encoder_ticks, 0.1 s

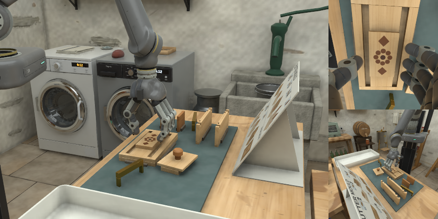R joints -27 43 -30 120 40 31 -28, 518 4 79, 3 0 -100, 94 -35 3, 73, tips 0 -50 176, 30 47 178, 0 47 178, -30 47 178. Torso joints 863. Base. Camera 570 -1037 502, 0 95 -32, 100 0 -1
1742,2538,1707,3418,2501,2404,1733,73,0,-50,176,30,47,178,0,47,178,-30,47,178,863,0,0,2048

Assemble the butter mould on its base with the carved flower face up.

1732,2527,1695,3420,2486,2416,1742,64,0,-42,176,30,38,178,0,39,178,-30,39,178,863,0,0,2048
